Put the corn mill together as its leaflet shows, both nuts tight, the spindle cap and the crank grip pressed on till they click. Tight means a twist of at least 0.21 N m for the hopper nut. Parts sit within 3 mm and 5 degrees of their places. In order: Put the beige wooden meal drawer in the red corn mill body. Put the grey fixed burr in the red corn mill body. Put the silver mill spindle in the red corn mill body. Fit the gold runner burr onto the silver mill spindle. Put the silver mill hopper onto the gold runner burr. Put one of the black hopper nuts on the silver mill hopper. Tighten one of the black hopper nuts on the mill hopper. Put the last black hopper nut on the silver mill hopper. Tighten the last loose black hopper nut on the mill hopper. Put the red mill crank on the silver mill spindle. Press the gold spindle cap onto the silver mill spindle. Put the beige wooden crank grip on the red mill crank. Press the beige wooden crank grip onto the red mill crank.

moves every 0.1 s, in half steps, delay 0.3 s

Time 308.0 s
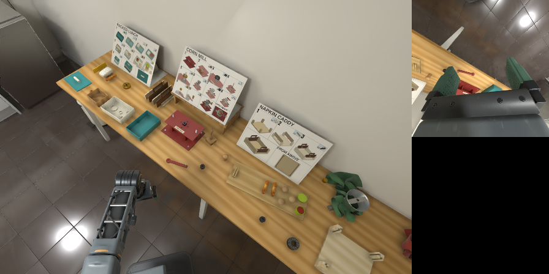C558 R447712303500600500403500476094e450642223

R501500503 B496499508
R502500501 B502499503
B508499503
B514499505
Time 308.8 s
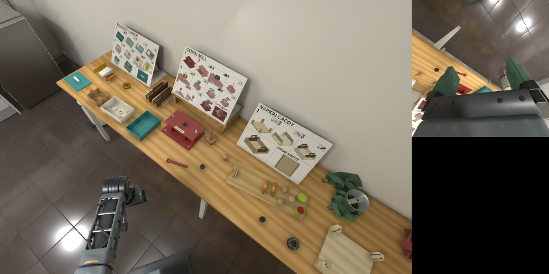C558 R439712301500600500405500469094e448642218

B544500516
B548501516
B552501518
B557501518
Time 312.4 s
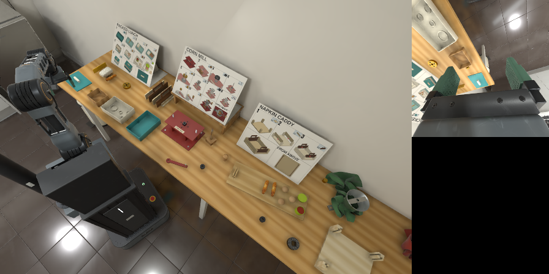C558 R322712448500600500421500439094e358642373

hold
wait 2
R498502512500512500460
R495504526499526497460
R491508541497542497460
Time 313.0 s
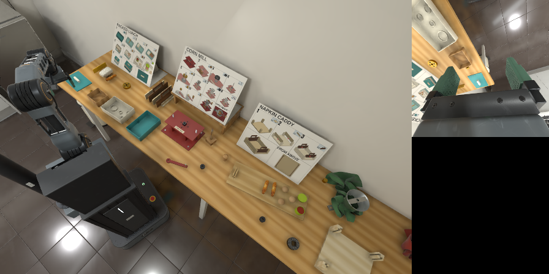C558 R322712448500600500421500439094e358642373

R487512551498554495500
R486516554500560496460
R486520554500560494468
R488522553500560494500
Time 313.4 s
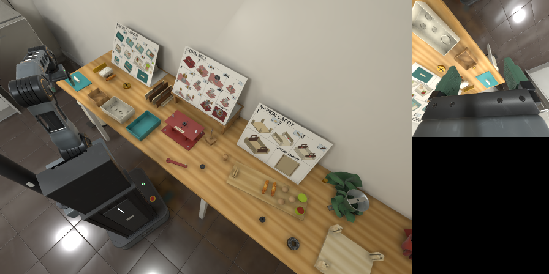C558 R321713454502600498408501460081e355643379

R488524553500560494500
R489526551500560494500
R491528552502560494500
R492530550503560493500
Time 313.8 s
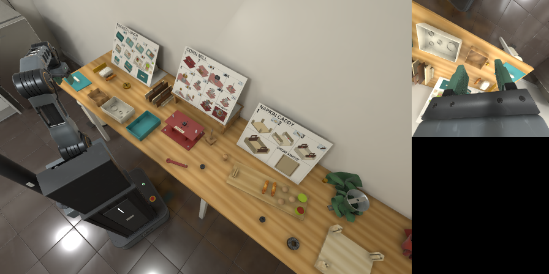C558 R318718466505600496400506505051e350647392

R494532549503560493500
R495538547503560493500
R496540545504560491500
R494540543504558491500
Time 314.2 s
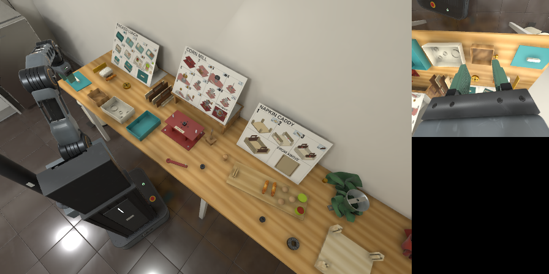C558 R316723476508599494411510544045e345653404

R497542542504560491500
R500544540505558491500
R500548539506558489500
R499548536506560489500
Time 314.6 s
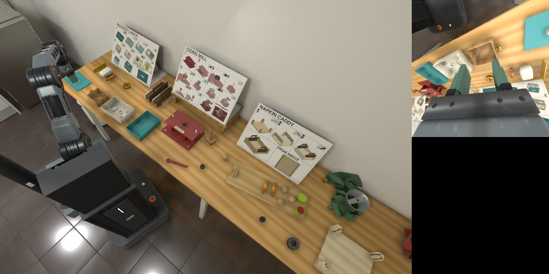C558 R315733487512599491445514582045e341662415

R500550534506560489500
R503552531506558489500
R505552527507558488500
R505554526507558488500
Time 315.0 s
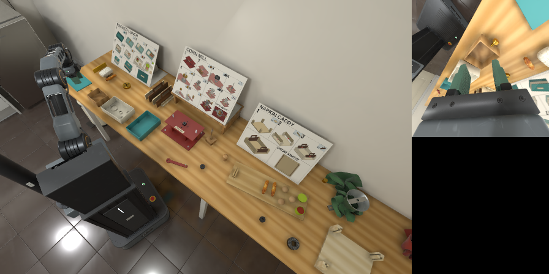C558 R315743496515598488488514598045e338673424

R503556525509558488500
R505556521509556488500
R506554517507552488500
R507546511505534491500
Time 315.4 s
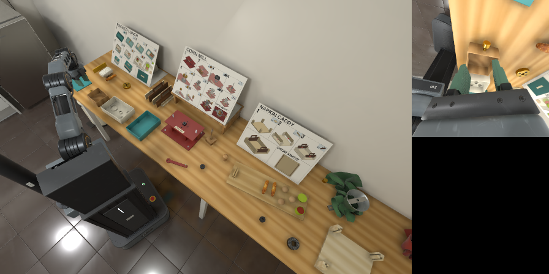C558 R316755502518597485533508594045e336685431

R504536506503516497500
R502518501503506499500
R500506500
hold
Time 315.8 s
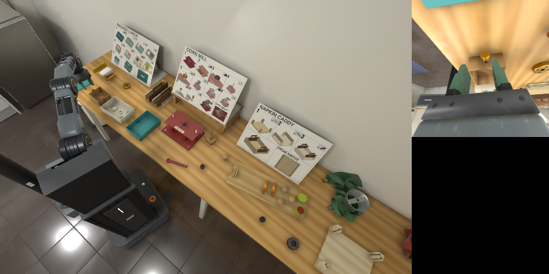C558 R317766505520597483562501579045e335697436

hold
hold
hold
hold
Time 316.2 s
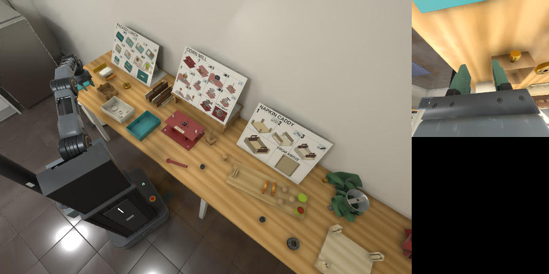C558 R317768505520597484563500578045e335698436

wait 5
R512494502500502500500
R526488505
R550478510500506500500
R569470511500508500500
R577466510500508500500
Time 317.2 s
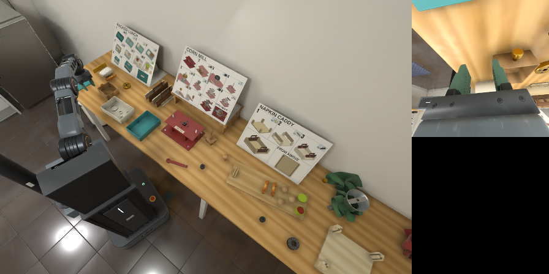C558 R318767505520597484563500578045e336697436

R574466507500508500500
R556476504500508500500
R534486500
R515494499
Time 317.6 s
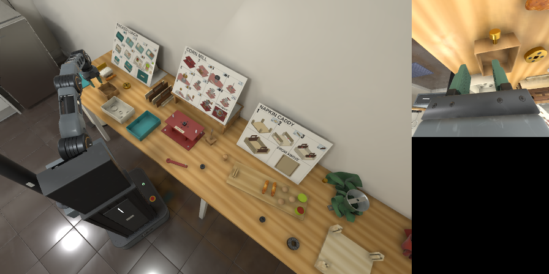C558 R334760508519597483567500574045e343692437

hold
hold
hold
B504500505
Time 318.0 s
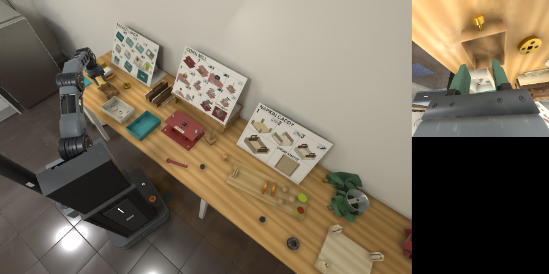C558 R340757508519597482569500572045e347688436

B517500519
B533501537
R492502503498500499500 B544502551
B548502556
B544502551
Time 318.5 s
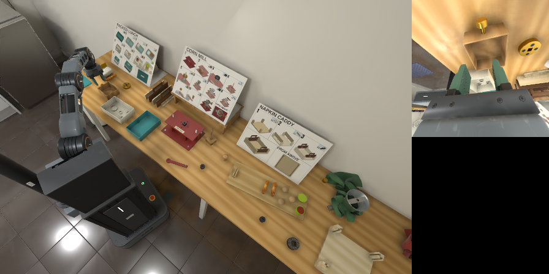C558 R336757509519597483568500573045e344688438

B533501538
B518501519
hold
R506498500
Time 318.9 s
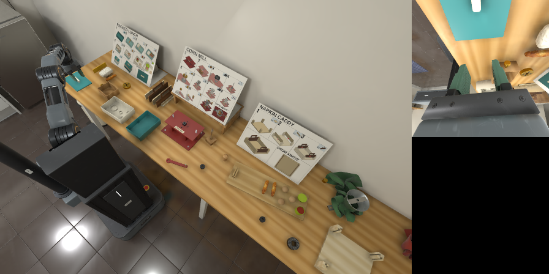C558 R302757516521597485557500582045e317689447

hold
hold
hold
R500500500
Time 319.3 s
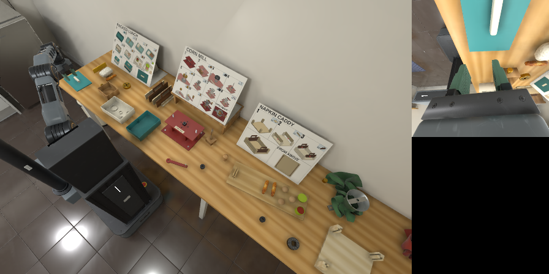C558 R289757517522597486552500585045e311689449

hold
hold
hold
hold
hold
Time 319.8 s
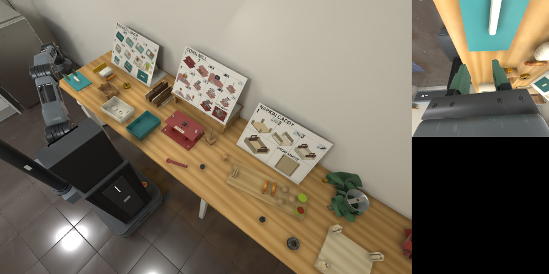C558 R289757518522597486553500585045e311689449

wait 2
R518502505500502500500
R540506509500504500500
R573512511500508500500
R598516512500512500500
R612518508500514500500
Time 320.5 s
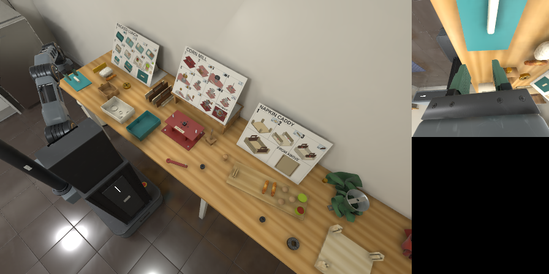C558 R292758518522597486553500585045e312689449

R616520504500514500500
R608518496500512500500
R591518492500510500500
R560520495
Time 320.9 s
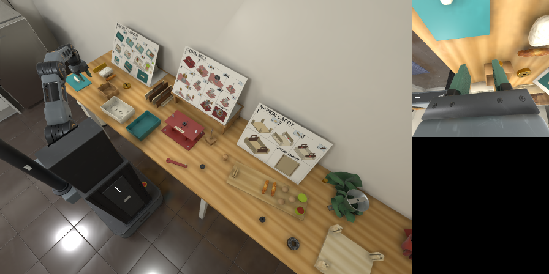C558 R311761520521597484560500580045e322685451

R527520497501502498500
R509512499
hold
R500500500
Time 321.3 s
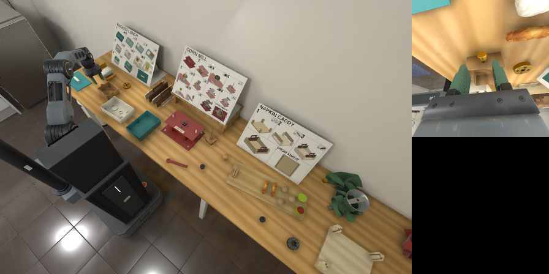C558 R331766519519597483566500576045e331682451

hold
hold
hold
hold
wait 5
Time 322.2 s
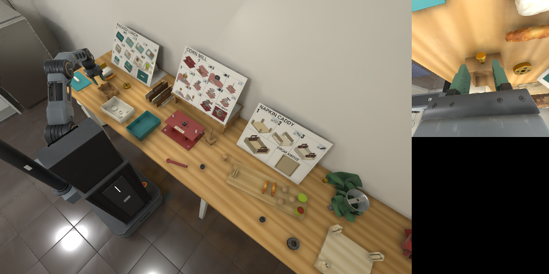C558 R331767519520597483566500575045e331683452

R500510504499506502500
R500522511499510502500
R501536509
R500544504
R500542500
R500534500
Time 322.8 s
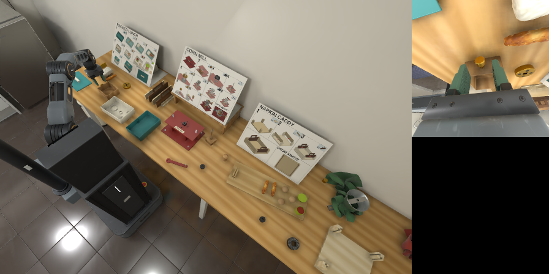C558 R331770520518597482569501572045e332685453

R503518497
R507504494
hold
R503500499
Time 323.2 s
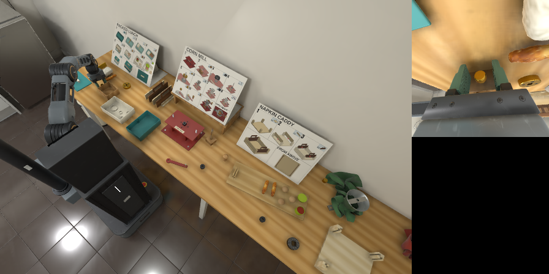C558 R331779520518597482569501572045e331690455

hold
R500500500500500500460
R500500500500500500460
R500500500500500500460
hold
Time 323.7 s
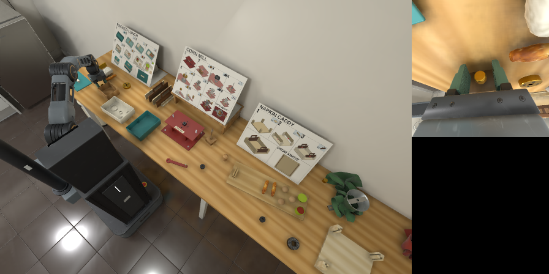C558 R332779520518597482569501572045e332690455

R500500500500500500460
R500500500500500500466
hold
hold
R500494500
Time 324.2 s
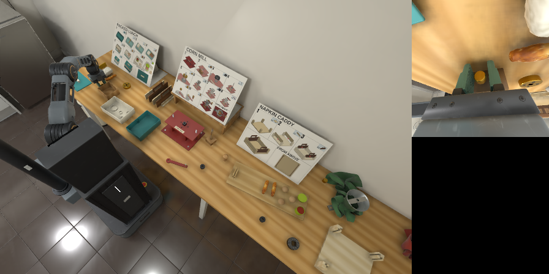C558 R332779520518597482569501572029e332690455

R500482500
R500466500
R498450499
R498446499
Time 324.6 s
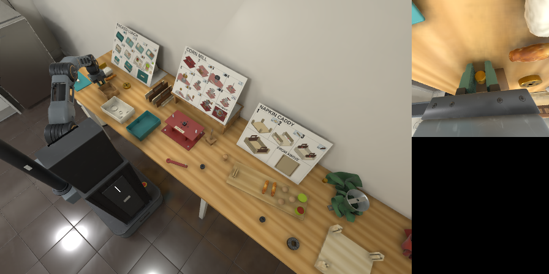C558 R332779520518597482569501572021e332690455

R500460500
R500478500
hold
hold
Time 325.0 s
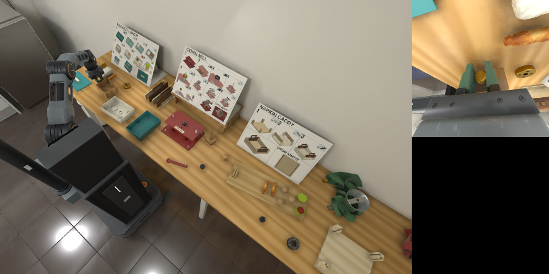C558 R332769520518597482569500572020e332684453

hold
hold
hold
R499490502500488500500
R500478506500474504500
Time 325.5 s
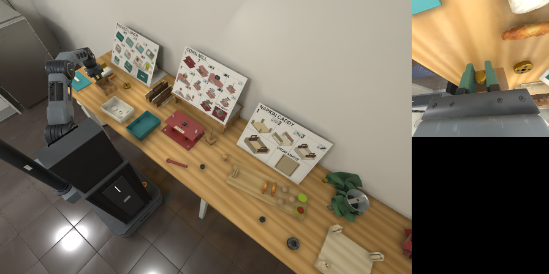C558 R332766520518597482569501572020e332683452

R498466510502460507500
R500460511501448509500
R499456513503444508500
R498454510503444508500
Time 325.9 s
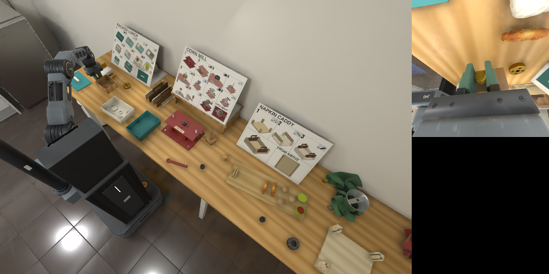C558 R332764521518597484561501579020e332682451

R499456508502444505500
R499456508503444503500
R499456508504444501500
R499454508504442501500
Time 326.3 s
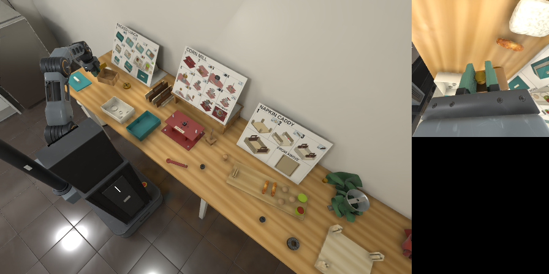C558 R332754523516599495519502598020e333676447

R500454506503442499500
R500456506503444497500
R500464504503454497500
R499474502503468497500
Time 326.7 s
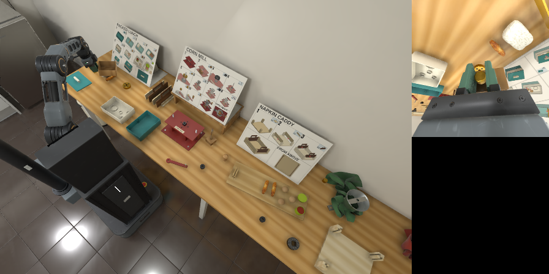C558 R331744525515599505475499597020e333670443

R499486502503484499500
hold
hold
hold
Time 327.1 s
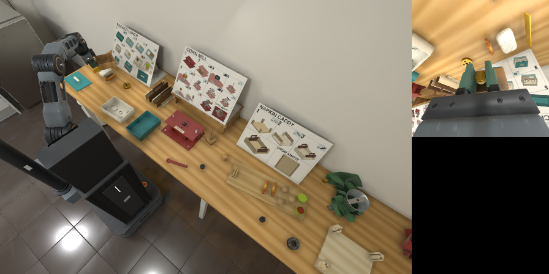C558 R331737526514598512447498585020e334665439

B496500499
B490500497
R503498497500498500500 B483500498
B476500500
B469500501
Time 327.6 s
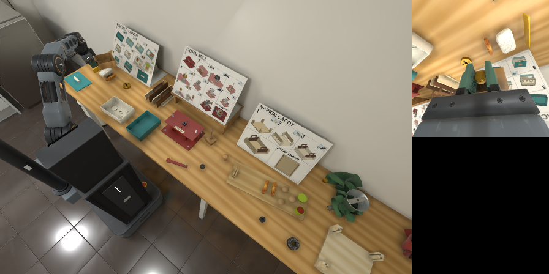C558 R332737526514598512447498585020e335665439

B463499500
B456499499
B451499496
B446499493
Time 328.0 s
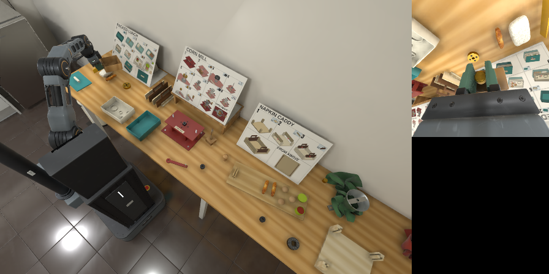C558 R344737519514598511448498585020e344665432

B442499491
B438499489
B434500487
B432500485
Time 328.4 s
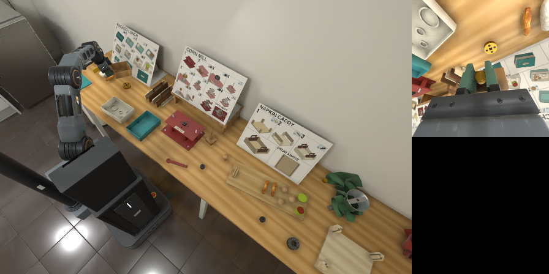C558 R363737505515598511450498587020e361665418

B429500485
B429500485
B429500483
B430500483
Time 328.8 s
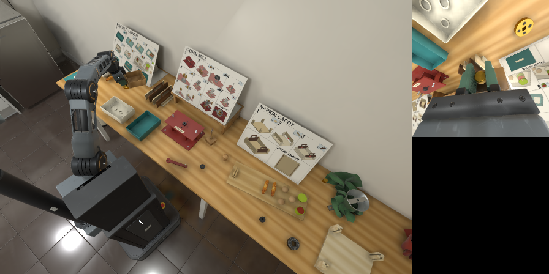C558 R389737486515598510453498588020e384665399

B430500483
B433501484
B434501484
B438500487
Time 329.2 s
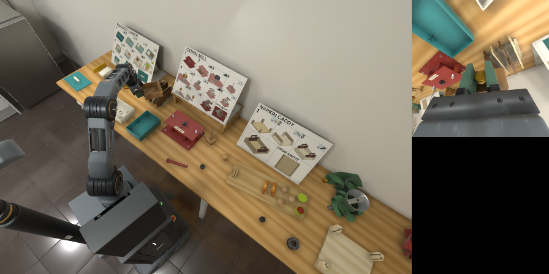C558 R418737463516598510457498590020e409665376

B441500489
B447500488
B452500488
B458500490
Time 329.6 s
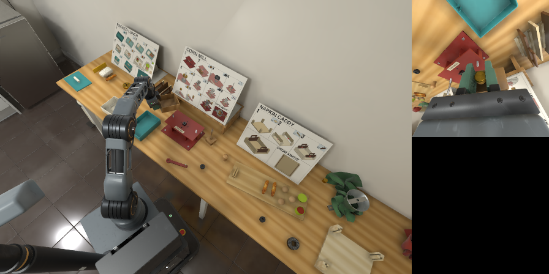C558 R444737441516598509461498592020e431665355

B464500491
B470500492
R499500502 B476500494
B484500496
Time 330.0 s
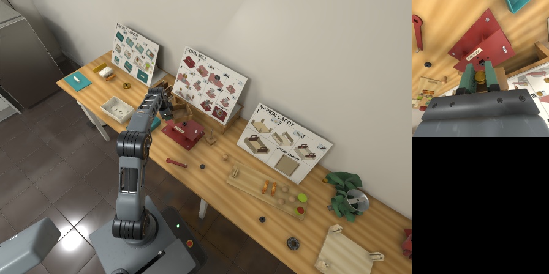C558 R462737423516598509464498593020e446665338

B492500498
hold
hold
hold
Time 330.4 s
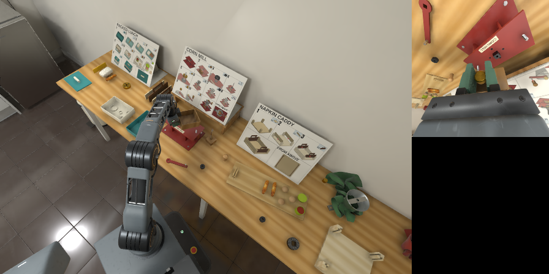C558 R471737415516598508466498594020e454665330

hold
B500500500
hold
hold
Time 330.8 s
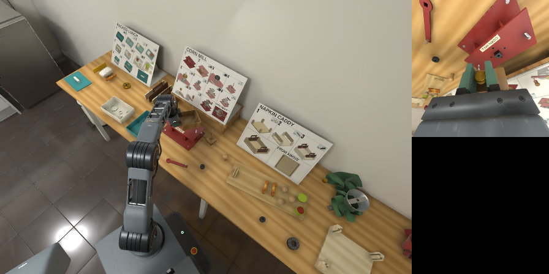C558 R472737415516598508466498594020e454665329

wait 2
R490504492500494500500
R477512483501484498500
R459522467501472496500
R445532453500460496500
R436538437499452497500
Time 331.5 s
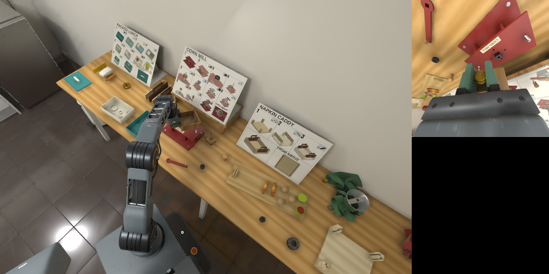C558 R470738413516598509463498593020e454664329

R436542431499450497500
R449548436499456497500
R463554450499466497500
R478564468500480500500
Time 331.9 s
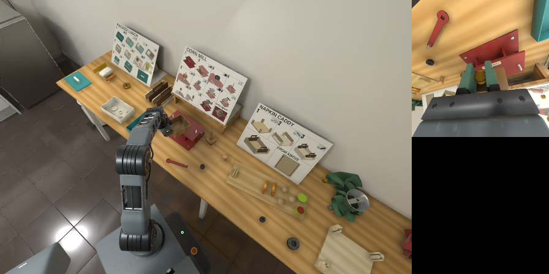C558 R458745402515598514435499576020e450658321

R489568485500490500500
R498556495
R501536498
R501516498
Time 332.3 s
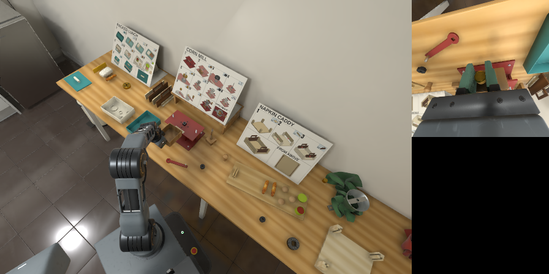C558 R451758393513598517420500560020e447655318

R500504500
hold
hold
hold
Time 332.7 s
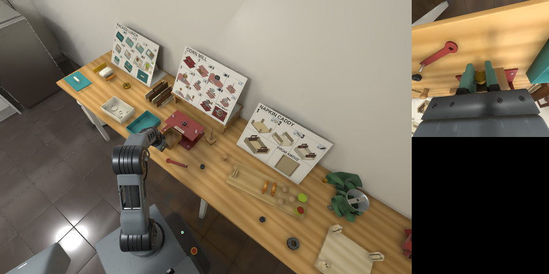C558 R451765392513598517420500560020e447658322

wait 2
R500512500
R500526500
R499542502
R500548504
R507536511
R514516518
